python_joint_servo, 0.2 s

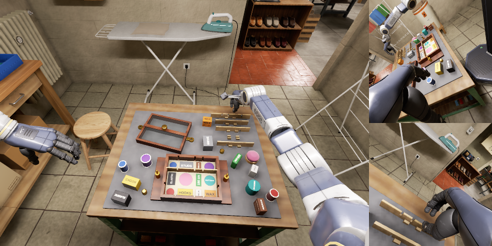R joints 23 59 -47 33 30 -41 13, 746 -312 84, 12 -2 -99, 98 -14 12, 17, tips 15 31 124, 24 63 125, 6 63 125, -10 40 66, -21 39 60. L joints 71 68 -68 75 101 -104 -86, 430 364 211, 0 0 -100, 3 100 0, 96, tips 15 12 123, 21 -106 124, 4 -106 125, -13 -107 122, -28 -104 102. Torso joints 677. Base. Camera 113 -6 696, 67 -6 -74, -9 -100 0
right.servo_j([0.410, 1.036, -0.821, 0.584, 0.531, -0.709, 0.223])
right.gripper.move(0.017)
right.move_thumb(0.015, 0.031, 0.124)
right.move_index(0.024, 0.063, 0.125)
right.move_middle(0.006, 0.063, 0.125)
right.move_ring(-0.010, 0.040, 0.066)
right.move_little(-0.021, 0.039, 0.060)
left.servo_j([1.231, 1.192, -1.186, 1.304, 1.757, -1.814, -1.496])
left.gripper.move(0.096)
left.move_thumb(0.015, 0.012, 0.123)
left.move_index(0.021, -0.106, 0.124)
left.move_middle(0.004, -0.106, 0.125)
left.move_ring(-0.013, -0.107, 0.122)
left.move_little(-0.028, -0.104, 0.102)
torso.move(0.677)
base.move(0.000, 0.000, 0.000)

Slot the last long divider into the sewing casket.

right.servo_j([0.403, 1.030, -0.819, 0.563, 0.533, -0.688, 0.216])
right.gripper.move(0.016)
right.move_ring(-0.010, 0.041, 0.066)
